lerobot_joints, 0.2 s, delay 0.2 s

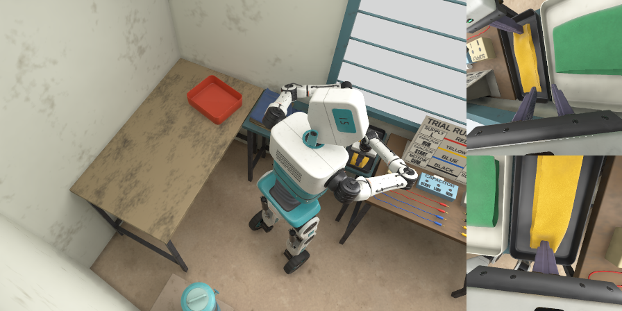R joints 77 22 -101 93 76 -76 47, 440 -75 820, 1 -2 -100, 44 -90 2, 0. L joints 61 32 -60 83 72 -77 68, 568 106 913, 17 -37 -91, -39 83 -41, 40. Torso joints 409. Base. Camera -673 -509 2596, 28 44 -85, 81 -59 -4
{"right_j1.pos": 76.6, "right_j2.pos": 22.4, "right_j3.pos": -100.8, "right_j4.pos": 92.6, "right_j5.pos": 75.5, "right_j6.pos": -75.7, "right_j7.pos": 47.4, "right_grip.pos": 0, "left_j1.pos": 60.6, "left_j2.pos": 31.6, "left_j3.pos": -59.6, "left_j4.pos": 83.1, "left_j5.pos": 72.5, "left_j6.pos": -77.5, "left_j7.pos": 67.5, "left_grip.pos": 31, "t1.pos": 408.6, "forward.pos": 0.0, "left.pos": 0.0, "turn_left.pos": 0.0}

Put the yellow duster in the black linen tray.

{"right_j1.pos": 76.2, "right_j2.pos": 22.0, "right_j3.pos": -101.0, "right_j4.pos": 91.8, "right_j5.pos": 75.6, "right_j6.pos": -75.7, "right_j7.pos": 47.1, "right_grip.pos": 12, "left_j1.pos": 60.7, "left_j2.pos": 31.5, "left_j3.pos": -59.6, "left_j4.pos": 83.0, "left_j5.pos": 72.5, "left_j6.pos": -77.5, "left_j7.pos": 67.5, "left_grip.pos": 31, "t1.pos": 408.3, "forward.pos": -0.2, "left.pos": 0.0, "turn_left.pos": 0.0}
